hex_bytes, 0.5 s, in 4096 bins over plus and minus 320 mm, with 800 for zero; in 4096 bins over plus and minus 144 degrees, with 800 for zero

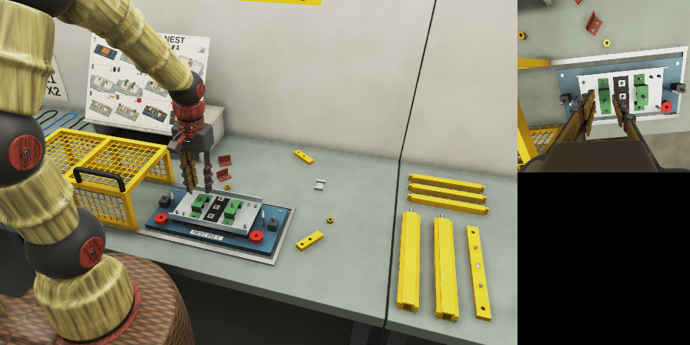R -171 673 860, 1 100 0, 93 0 -36, 36. Camera 1603, -1 60 80, 100 2 0

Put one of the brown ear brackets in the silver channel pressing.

B007898BF80480294BE15
